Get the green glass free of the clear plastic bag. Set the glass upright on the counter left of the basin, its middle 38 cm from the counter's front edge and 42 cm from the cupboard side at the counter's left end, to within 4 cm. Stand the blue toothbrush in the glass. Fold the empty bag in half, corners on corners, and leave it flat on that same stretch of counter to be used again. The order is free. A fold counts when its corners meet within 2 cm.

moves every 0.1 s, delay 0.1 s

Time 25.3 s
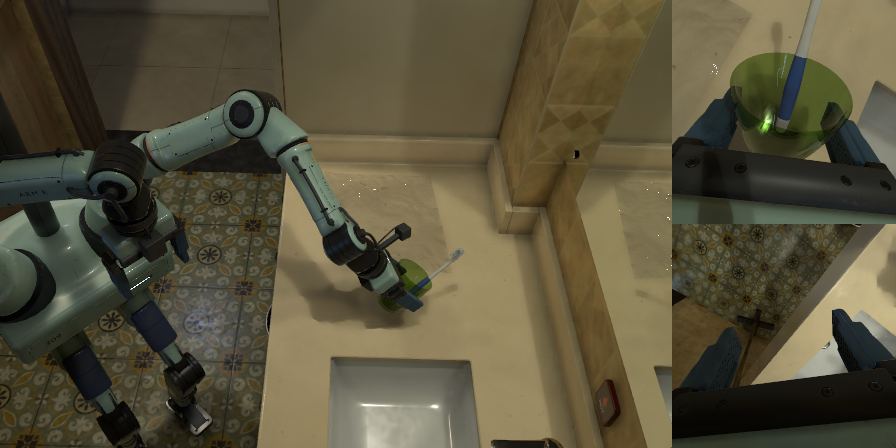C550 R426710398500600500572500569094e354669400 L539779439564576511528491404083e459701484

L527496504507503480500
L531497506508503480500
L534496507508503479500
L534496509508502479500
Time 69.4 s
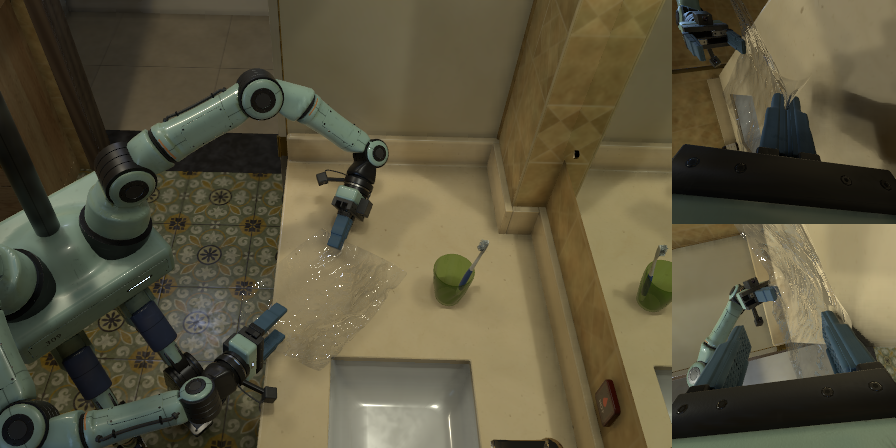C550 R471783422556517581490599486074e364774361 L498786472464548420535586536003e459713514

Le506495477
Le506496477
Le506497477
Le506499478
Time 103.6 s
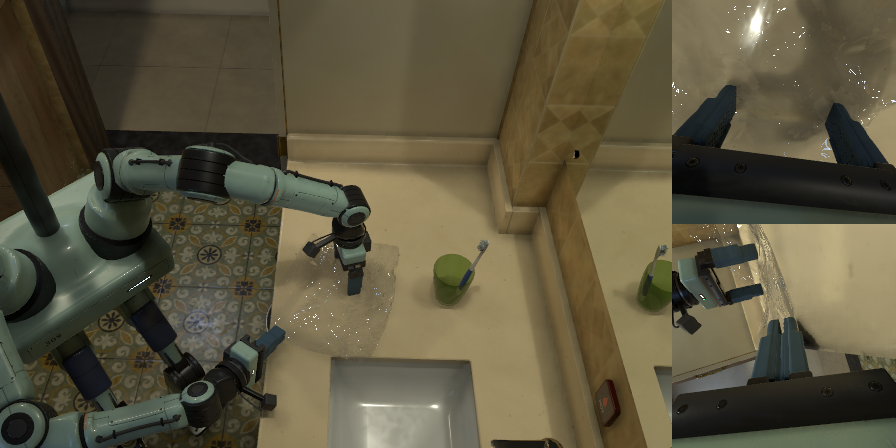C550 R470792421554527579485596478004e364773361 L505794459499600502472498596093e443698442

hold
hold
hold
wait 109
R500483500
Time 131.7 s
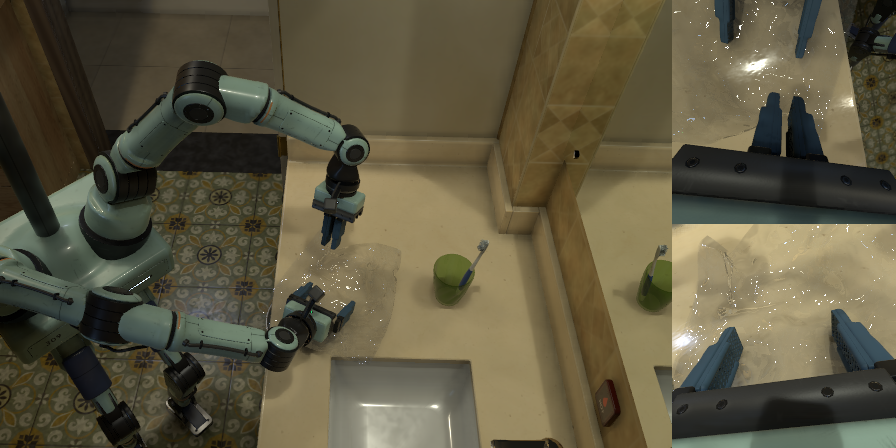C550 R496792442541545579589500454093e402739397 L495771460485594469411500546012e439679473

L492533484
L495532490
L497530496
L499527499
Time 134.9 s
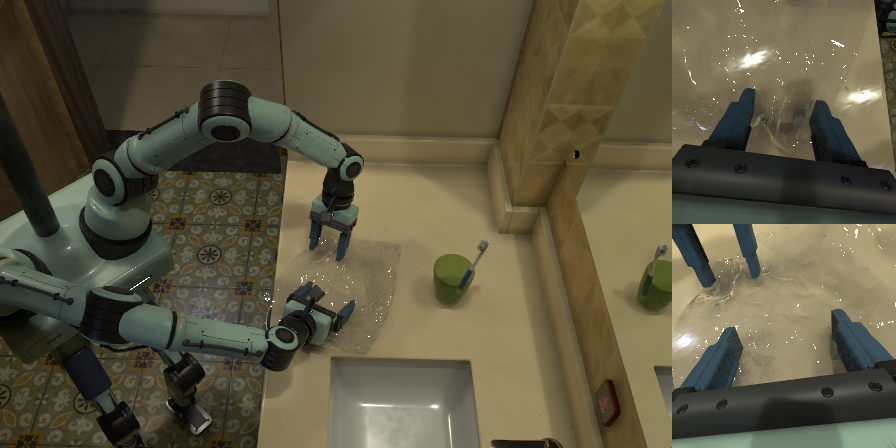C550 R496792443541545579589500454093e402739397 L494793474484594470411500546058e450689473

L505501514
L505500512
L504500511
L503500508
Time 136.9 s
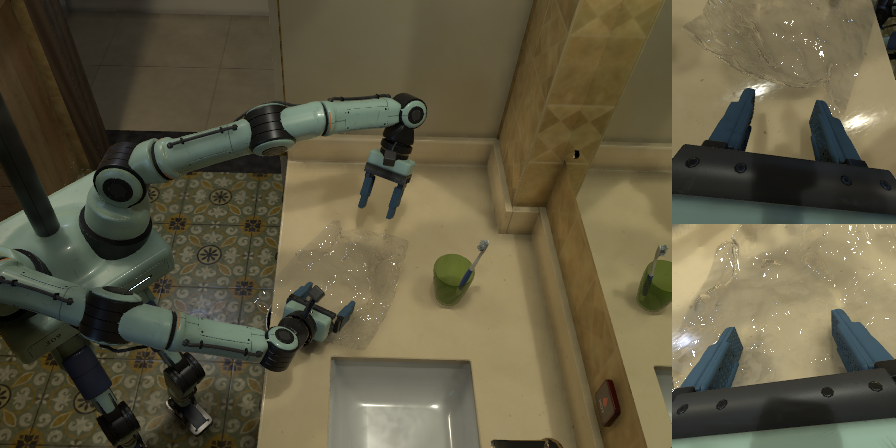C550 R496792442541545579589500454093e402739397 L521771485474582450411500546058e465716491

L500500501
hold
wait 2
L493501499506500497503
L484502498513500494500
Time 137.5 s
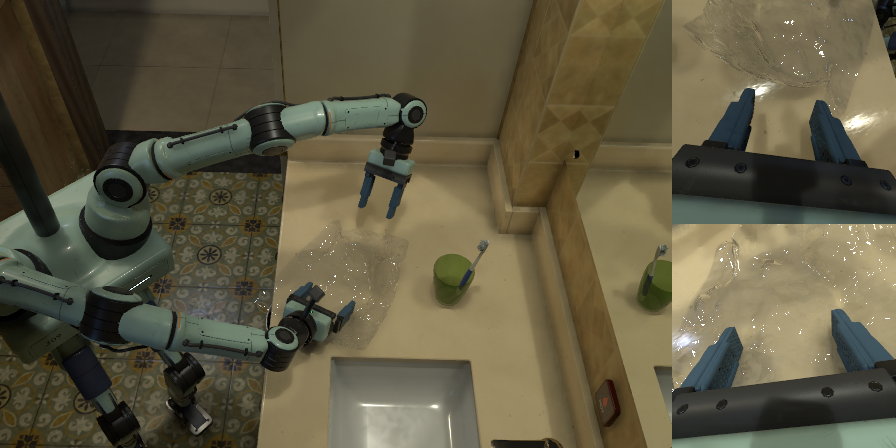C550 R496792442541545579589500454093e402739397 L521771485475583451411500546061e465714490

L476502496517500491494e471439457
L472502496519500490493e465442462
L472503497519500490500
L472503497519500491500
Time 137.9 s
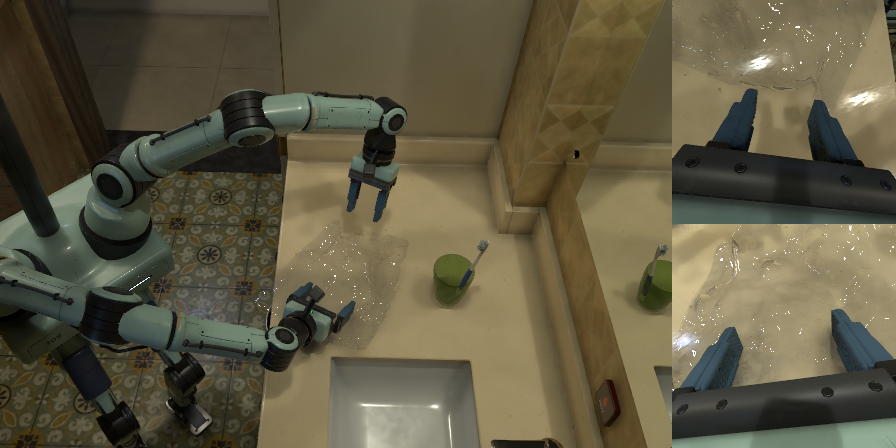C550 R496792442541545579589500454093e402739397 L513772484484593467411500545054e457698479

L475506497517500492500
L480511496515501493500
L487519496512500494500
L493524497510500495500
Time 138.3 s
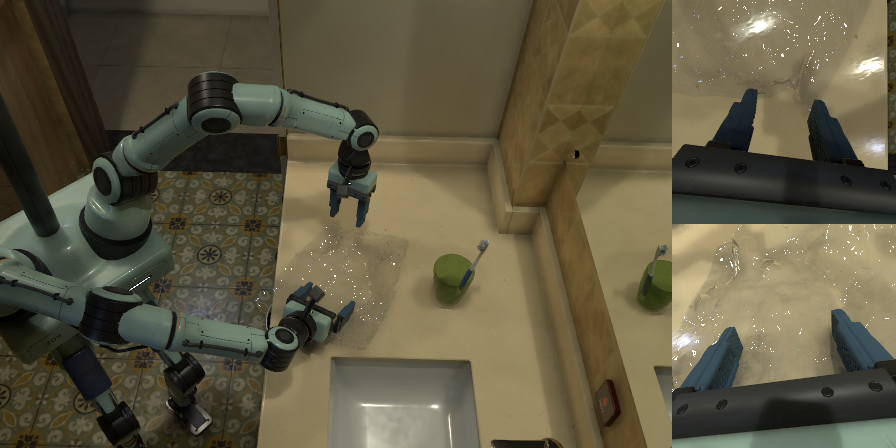C550 R496792442541545579589500454093e402739397 L504775483493599487411500546054e445684473

L497525498
L499522500503500499504
L501518503501500500500
L502515505
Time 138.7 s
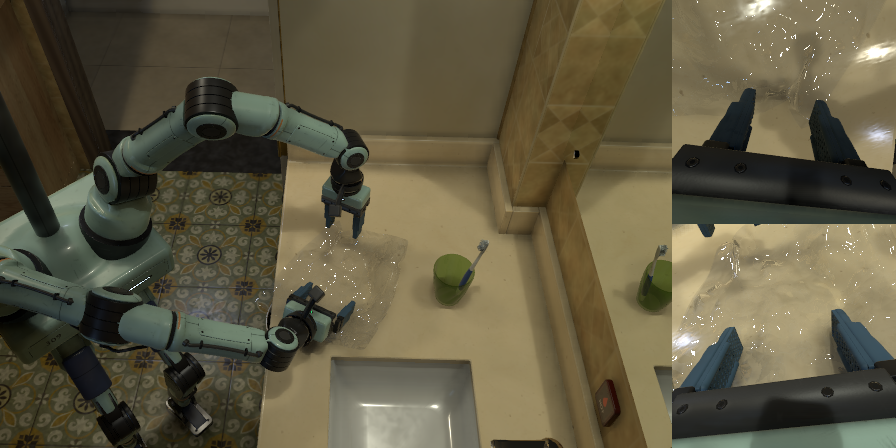C550 R496792442541545579589500454093e402739397 L503783482497600494411500545058e444684469

L502513506
L502511507
L503510507
L504509507501500499505
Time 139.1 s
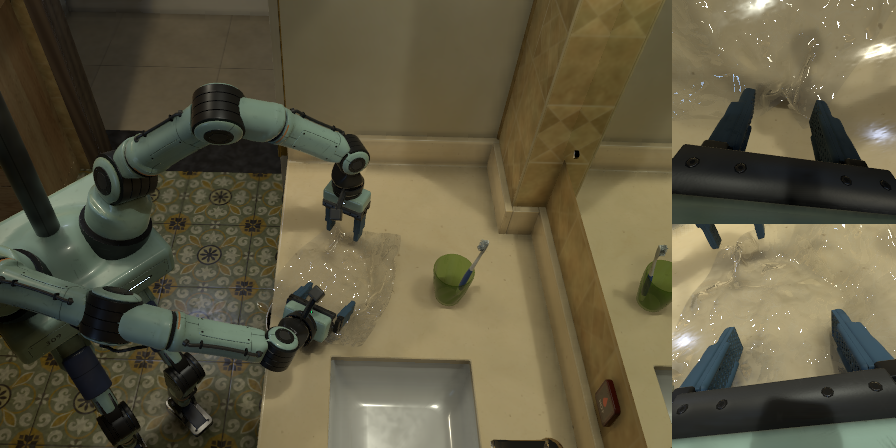C550 R496792442541545579589500454093e402739397 L504788484497600494411500546058e446687469

L503509507
L502509507502500499507
L502509507502500499500
L502509507503500499500
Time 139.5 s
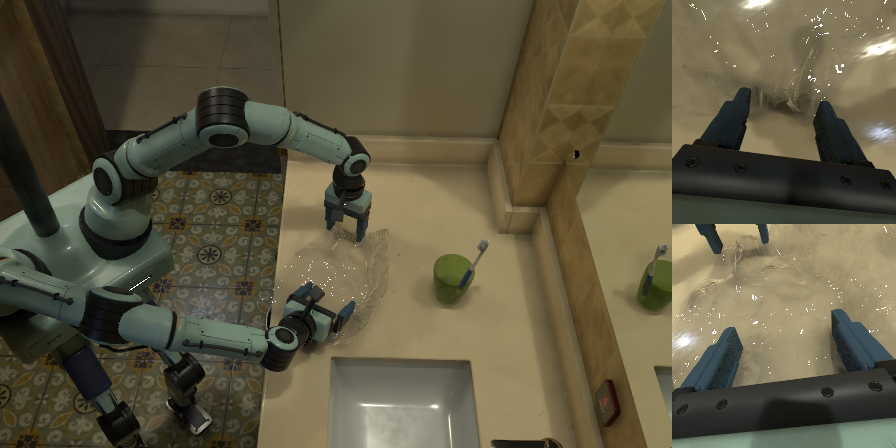C550 R496792442541545579589500454093e402739397 L505791487498600496411500546066e449689469

L502509506503500498500
L501509504503500498505
L500507503
L500505502502500499504
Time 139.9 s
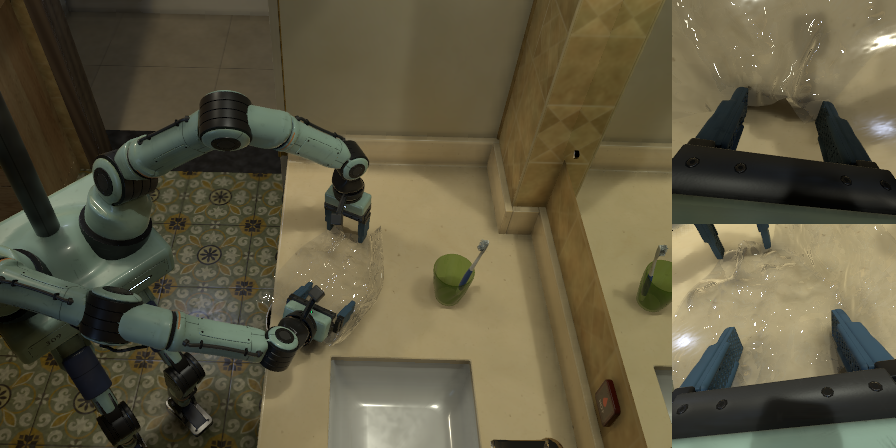C550 R496792442541545579589500454093e402739397 L505794489500600499411500546071e449690468

L500503502
L500502501501500500504
hold
L499502501500499501503
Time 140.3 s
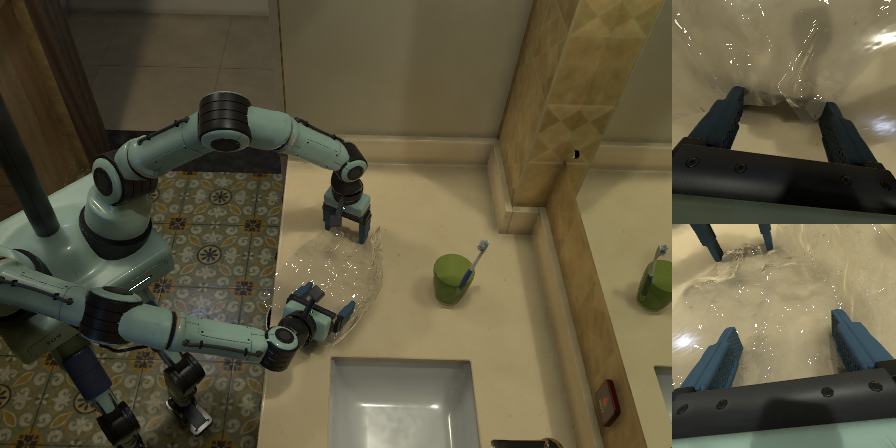C550 R496792442542545579589500453093e402739397 L505794489500600500411500546079e449690467

hold
L498501501500500500504
L498501501501500500500
hold
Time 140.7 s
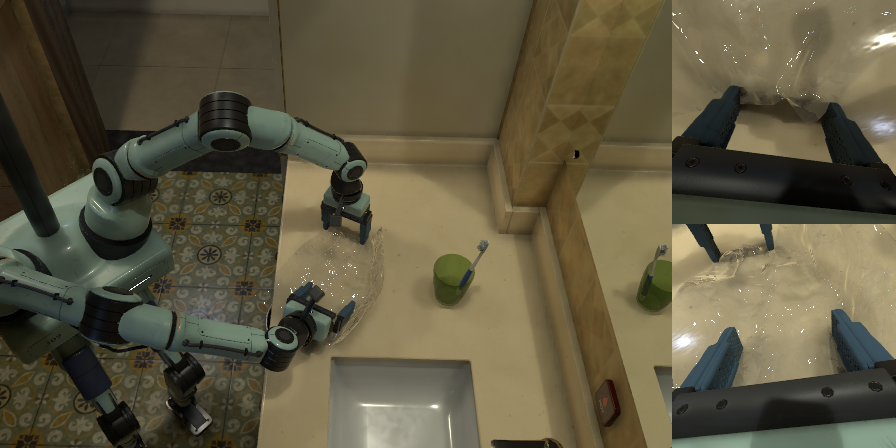C550 R496792442541545579589500454093e402739397 L504795489500600500411500546086e449690468

hold
hold
hold
L499491499500500500490
L499481498500500500490
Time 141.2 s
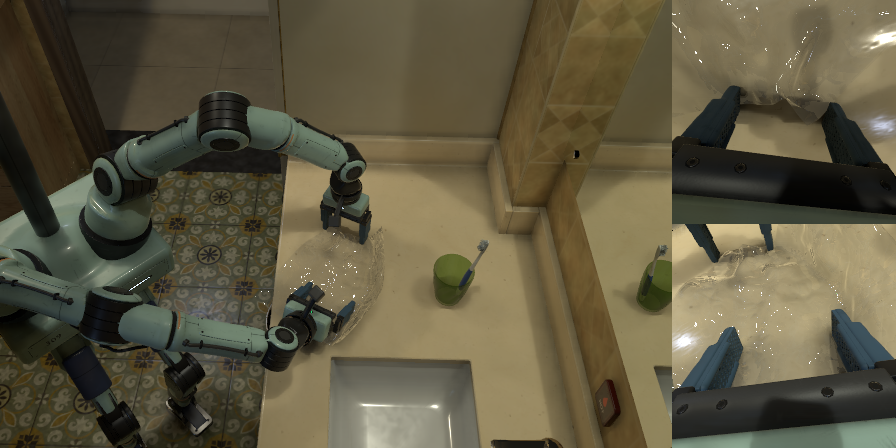C550 R496792442541545579589500454093e402739397 L504794489500600501411500546078e449690467

L498476498500500500490
L496480499500500501460
L494488501500500501462
L492494501500500501469
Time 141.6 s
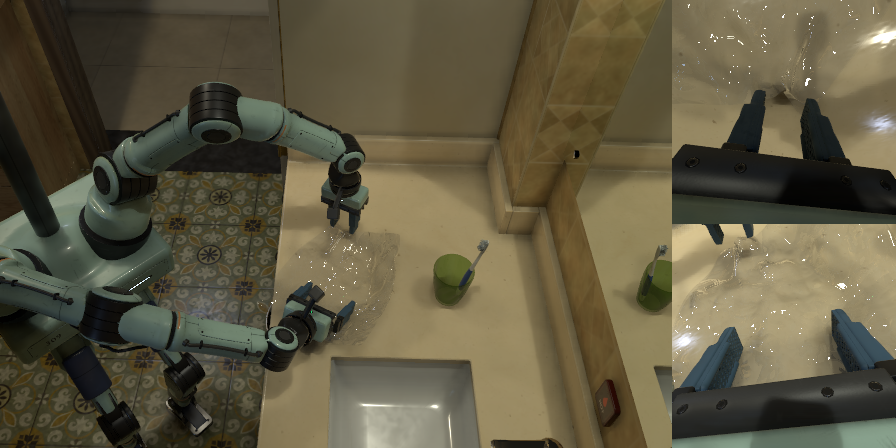C550 R496792442541545579589500454093e402739397 L503787489500600501411500546030e445685468

L491498502500500500500
L492501501
L494506501
L496512501
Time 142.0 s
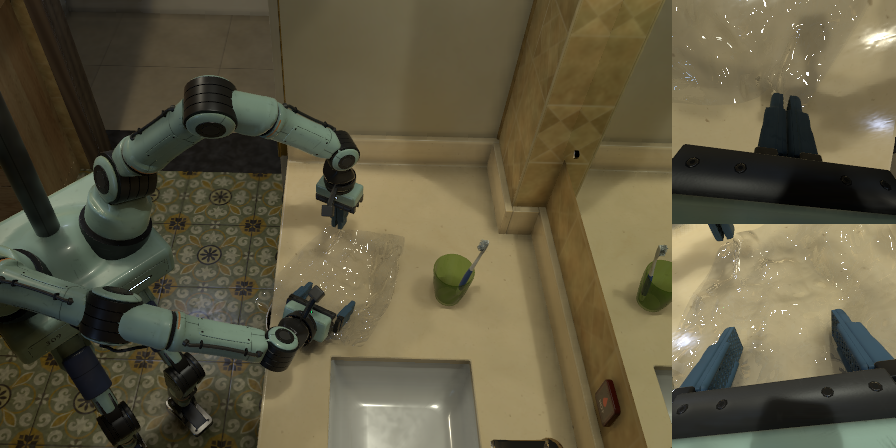C550 R496792442541545579589500454093e402739397 L500786489500600501411500546005e443683469

L497516501
L498517501
L498514502
L498511503500500500504
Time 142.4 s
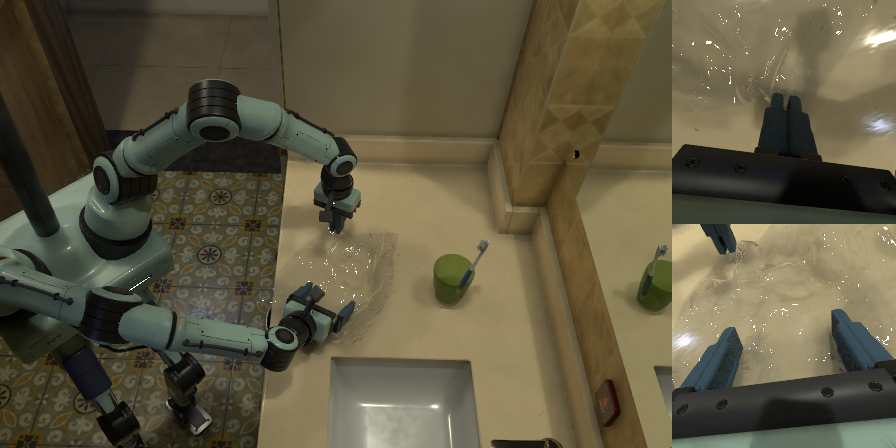C550 R496792442541545579589500454093e402739397 L499792490500600501411500546005e445686469

L498508503
R500500500 L498507503
R502494500 L499505502500500500497
R504489502500501500500
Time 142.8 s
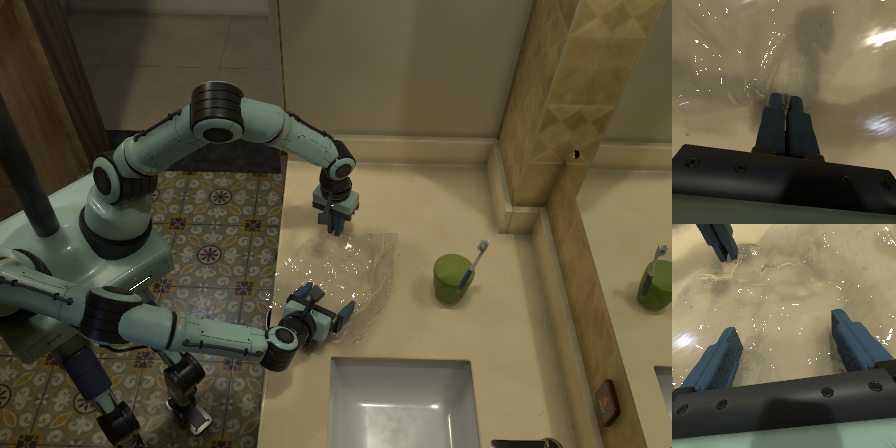C550 R496791442541545579589500454093e402738397 L499795491500600501411500546004e446686469

R511489509500503500500 L500502501500500500505
R517495517500506500500
R521500521500507500500
R520503519500507500500
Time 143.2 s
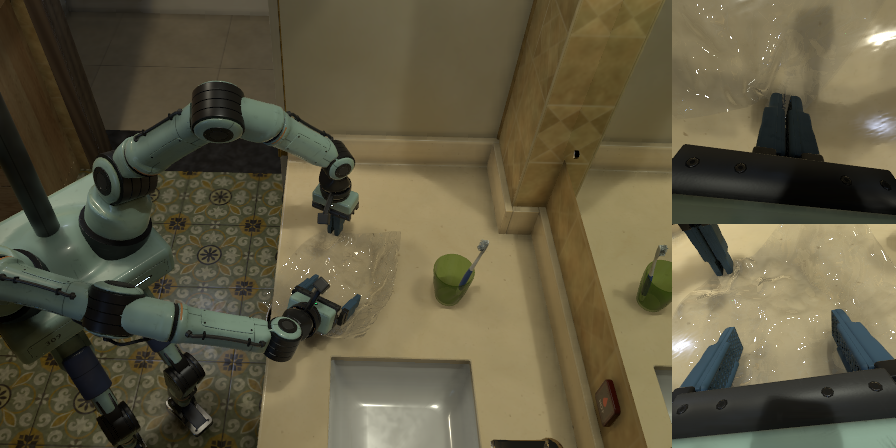C550 R501789447545545577586500449093e403738402 L498795491500600500411500546007e446686469

R514507512
R507512506 L500499500e500501496
R503511501 L500485500
L500469499
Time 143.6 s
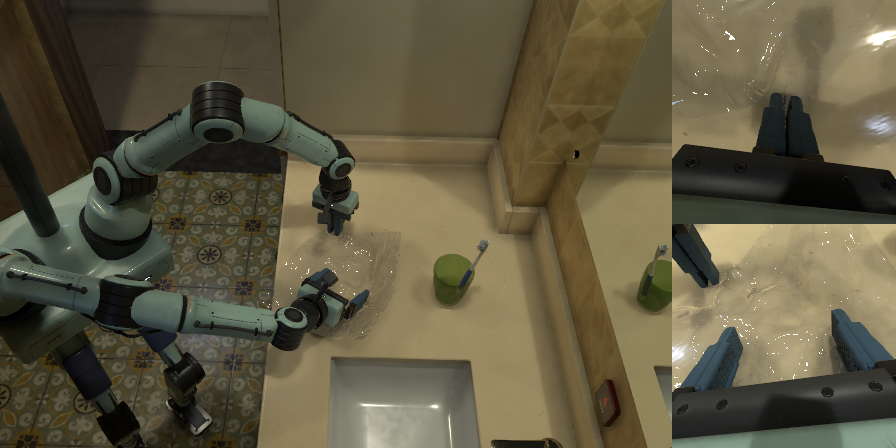C550 R505792450548545575584500446093e405743406 L498793491500600501411500546007e446686469

L500457499
L501456500499500501504
L505462500496500502500
R499503499 L510469501493499504507
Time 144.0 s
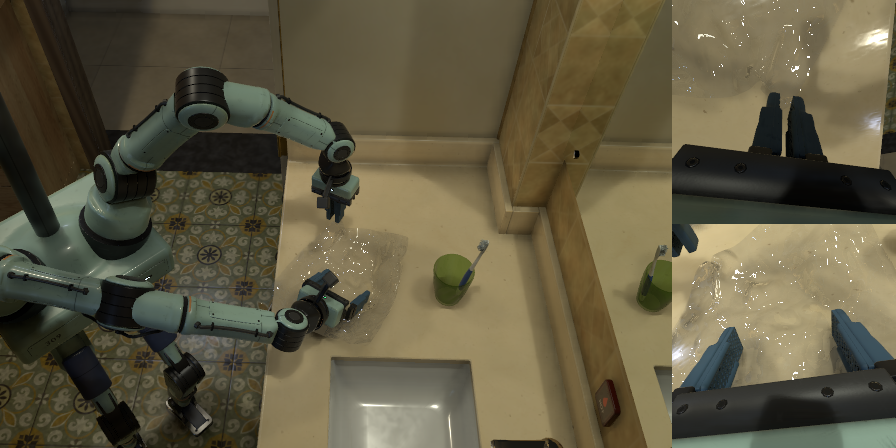C550 R505792450549545575584500446093e405743407 L499778491500600499411500546011e439679472

R497503498 L516479500489499506500
R494503496499498500500 L521487499485499508507
R491503494499497500500 L524493497482499509500
R490503493499496501500 L525495497481499510507
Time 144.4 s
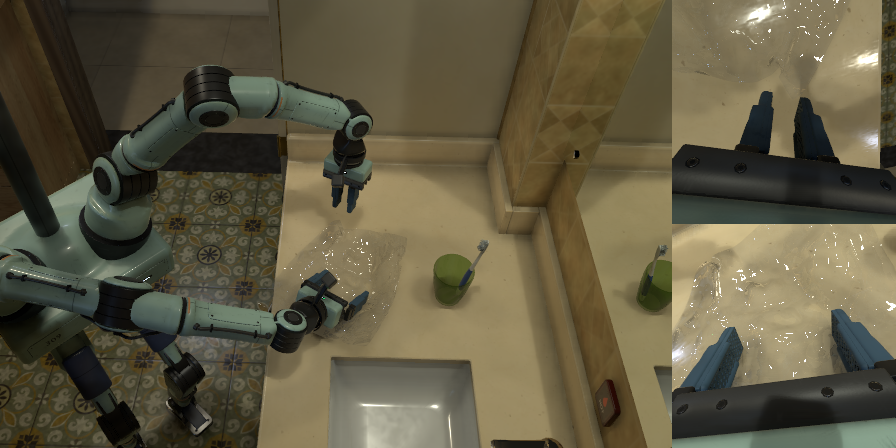C550 R504792449548545575584500446093e405742405 L504772491493599486411500545025e443682475

R490503492 L525495497480499510500
R490503493499497500500 L524495498480499509508
R490503493500497500500 L523494499480498509500
R491503493500496500500 L521493500482498509500
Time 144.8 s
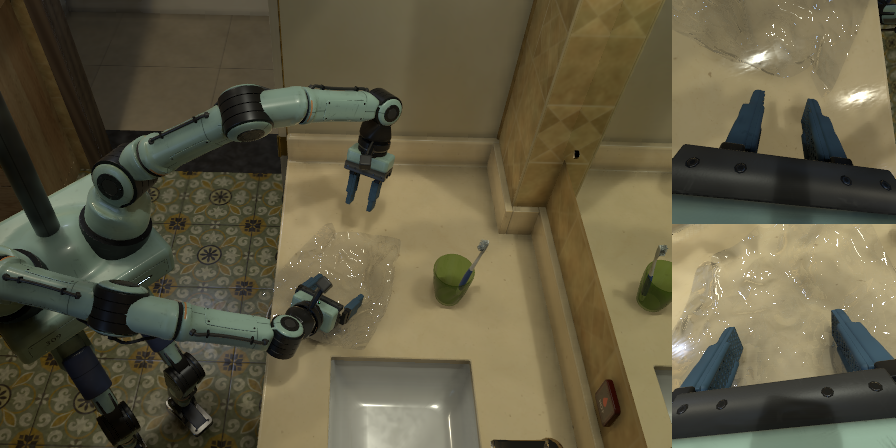C550 R501792447546545577586500449093e404740402 L513770490482591463410500544040e456697481

R491503494499496501500 L513495501487499506500
R490503494499496501500 L506498500
R489503493499496501500
R490503492500497500500
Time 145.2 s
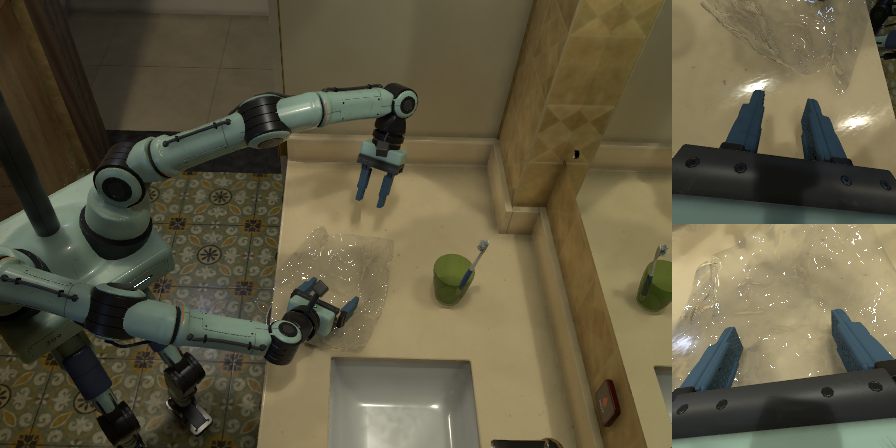C550 R497792445542545579588500453093e403739399 L517769490476583450410500543040e463710490

R491502493500497500500
R491502494499497500500
R493502495
hold
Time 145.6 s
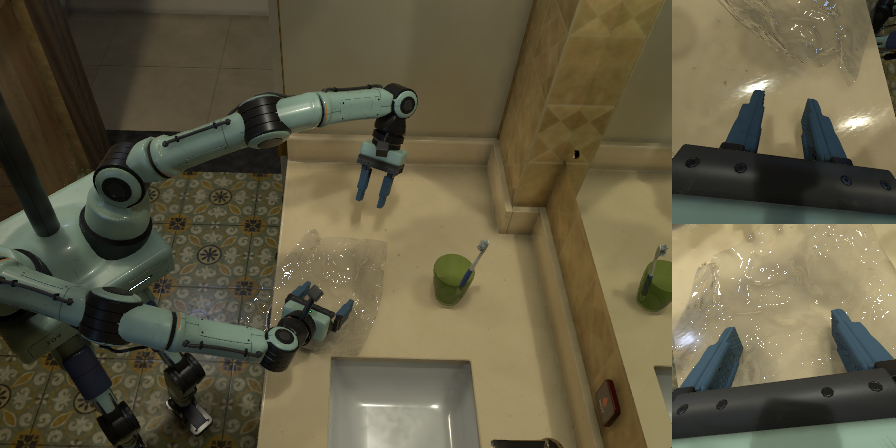C550 R495791443540545580590500456093e402739397 L518769490476583450409500542040e463710490

hold
hold
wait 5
L489500495505500498503
L476500490510500496500
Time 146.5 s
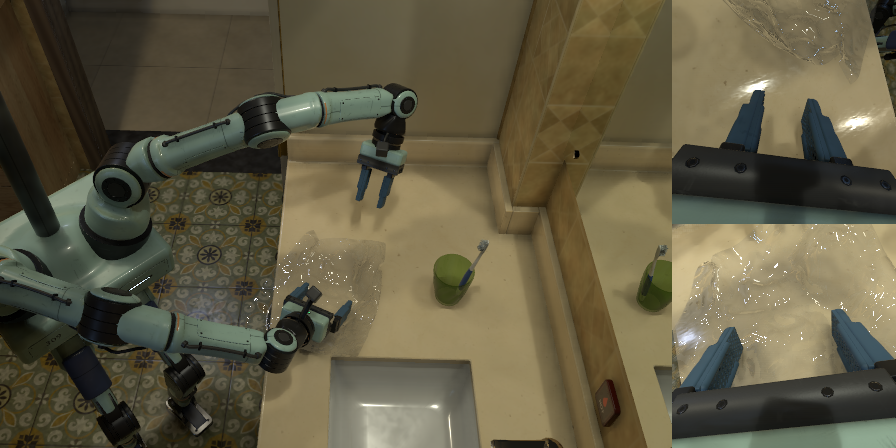C550 R494792442539545580590500456093e402738396 L517769490477583450409500542040e463710490

L465499486515500493500
L459501487517500492494
L458502487519500491500e449441478
L457503486519500492500e445446490
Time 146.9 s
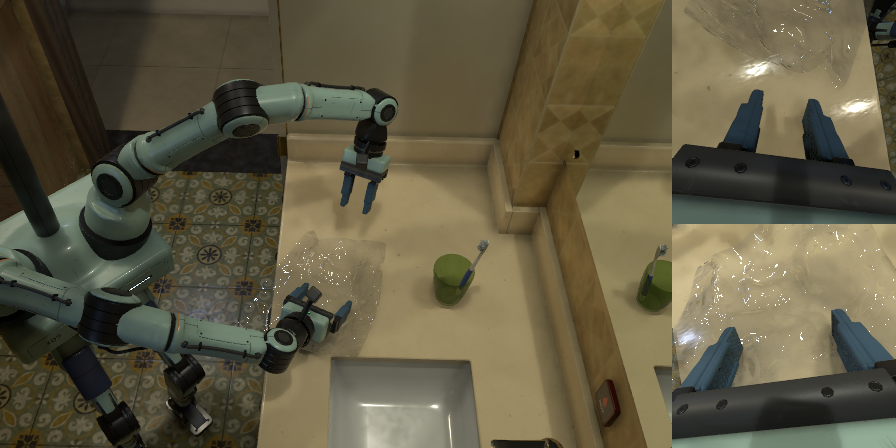C550 R494792442539545580590500456093e402738396 L506769485484593465409500542037e448686478

L460506484518501492500e449456503
L466513486516501493500
L475522489514501494500
L484530489511500495503
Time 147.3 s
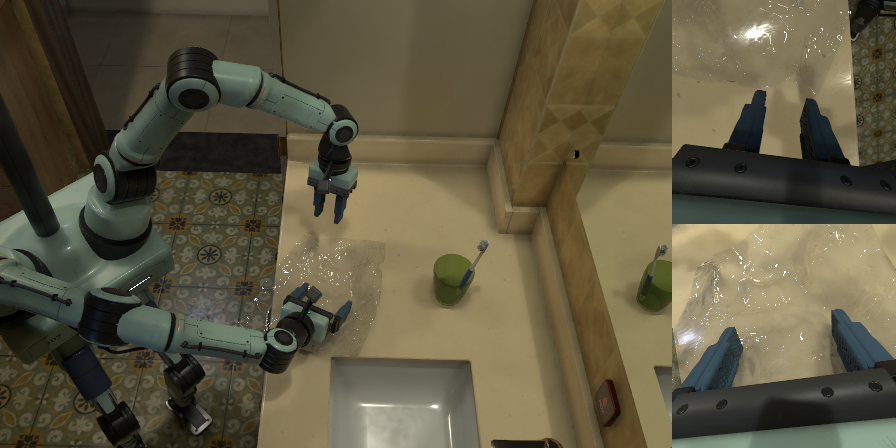C550 R494792442539545580590500456093e402738396 L493771480493598484409500543037e434675479

L491533490509500496500
L495532494507500497496
L498527499505500498497
L500523502504500498500
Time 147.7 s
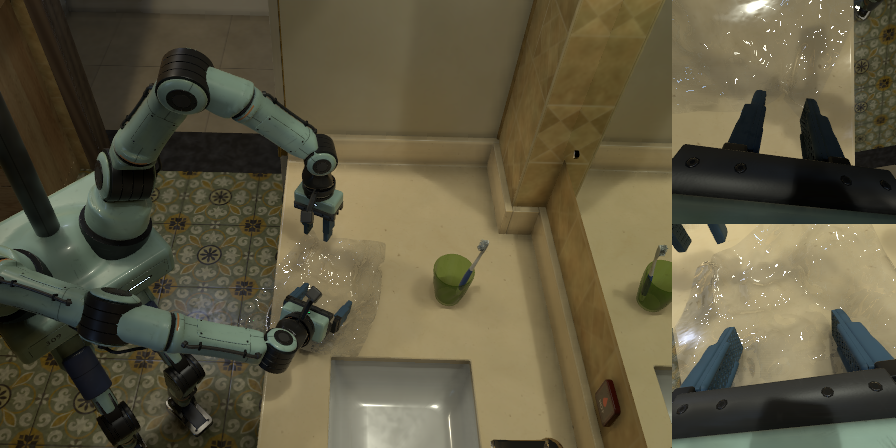C550 R494792442539545580590500456093e402738396 L489782477498600496410500543036e433674474

L502521504
L502520504502500499500
L503518505501500500503
L503517504
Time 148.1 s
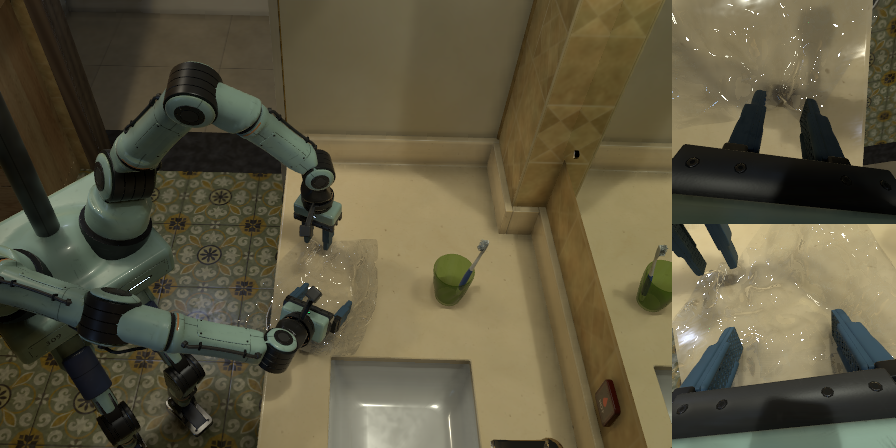C550 R494791442539545580590500456093e402738396 L489791478500600500410500543040e438679469

L502513503
L501508502
L500503502500500499540
L500502503500500500540
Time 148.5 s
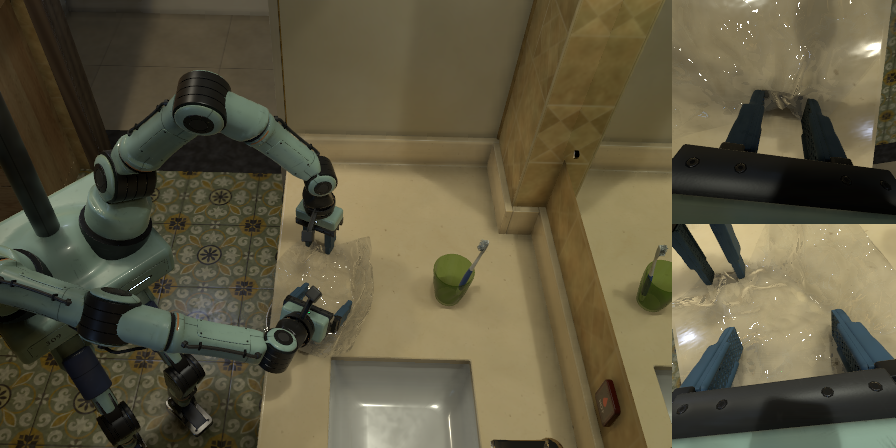C550 R494791442539545580590500456093e402738396 L489795479500600500410499543040e440681469

L501502502500500500525
hold
hold
L500502501
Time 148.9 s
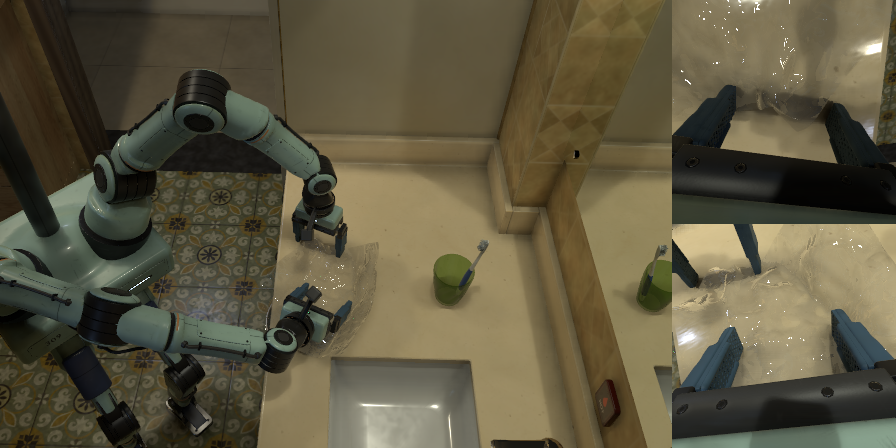C550 R494791442539545580590500456093e402738396 L490795480500600500410500543094e440681469

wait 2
R499498500
R499494499500501501500
R498493495500506500500
R496496492500510500500
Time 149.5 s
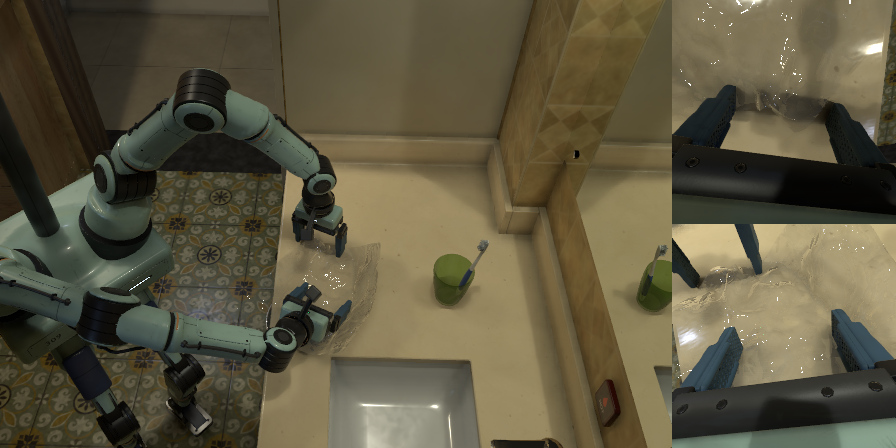C550 R494790442540545580590500455093e401735394 L490795480501600500410501543094e440680470

R495504493500509500500
R497509497 L500499501
L501486503
L504472505
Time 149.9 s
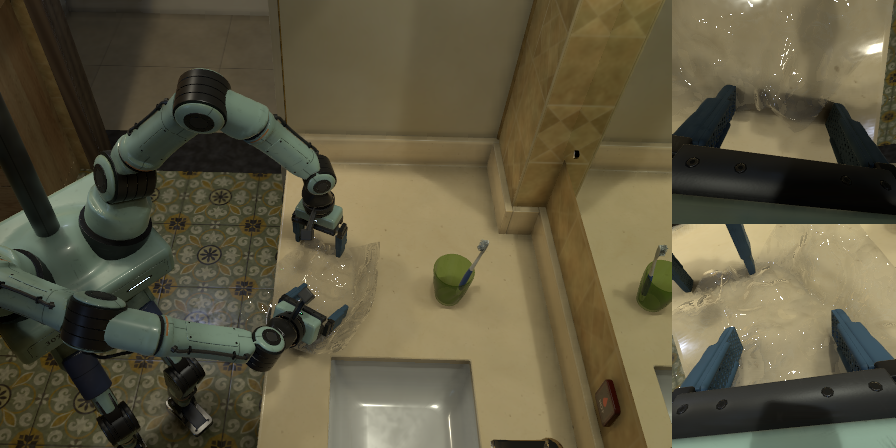C550 R493791440547545576585500447093e398732390 L490795480501600500410501543094e440680470

L507463505499500501500
R500503499 L511465505497500502487
R501503497 L516475503493500504500
R502503495499498501500 L521483500490500505480
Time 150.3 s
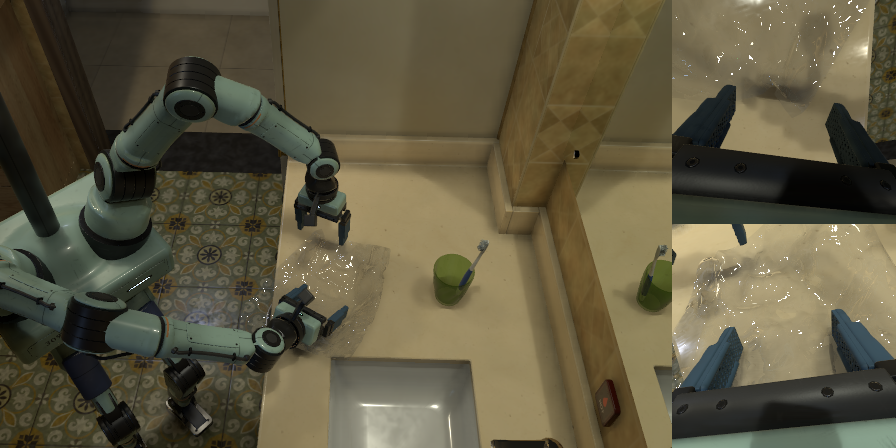C550 R493792440547545576585500447093e398732390 L492784482500600499410500543090e436676473

R503503493499497501500 L525489497488500506500
R502503493 L528491495487500507489
R502503493500497500500 L529492496486500507500
R502503492500497500500 L529493496486500507489
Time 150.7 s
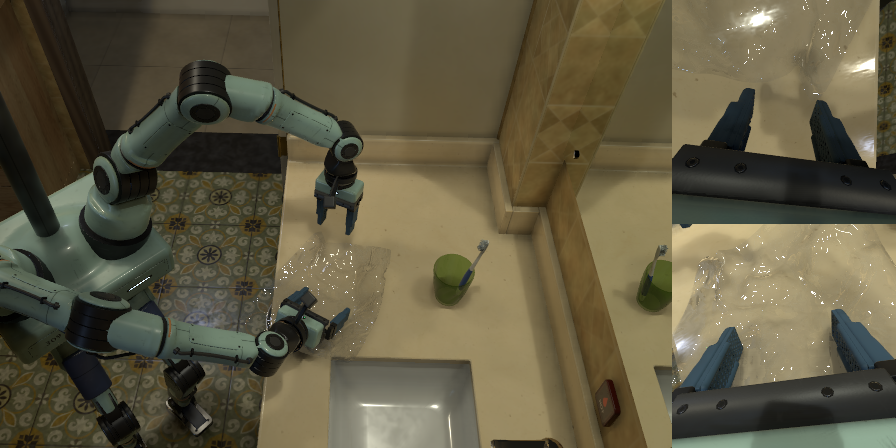C550 R494792438545545577586500450093e399735391 L501778481491598484410499543059e445684475

R503503491500497500500 L529492496486501506500
R503503492499497501500 L529492495486501506489
R503504492499497501500 L530492496486501506500
R502504494499497500500 L530493496486500507489
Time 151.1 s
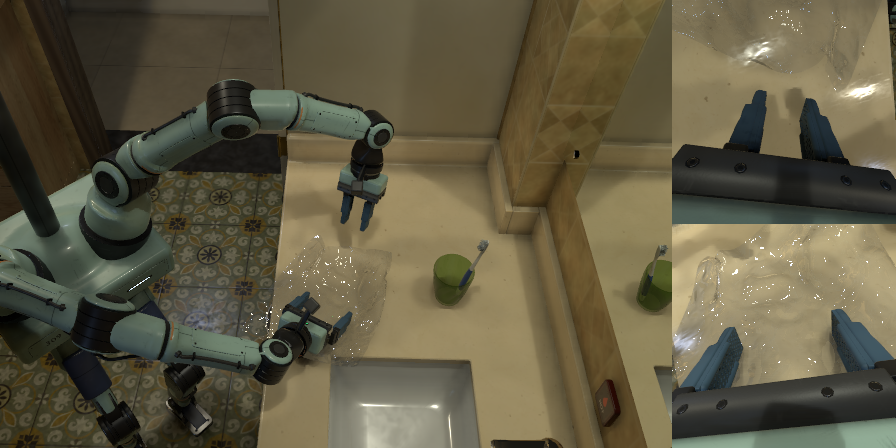C550 R495792435542545579588500453093e401739394 L512775480483593467410499544037e456696478

R501504495 L530492496486500507500
L527491495486500506500
R500504498499499501500 L518493497490500504500
hold
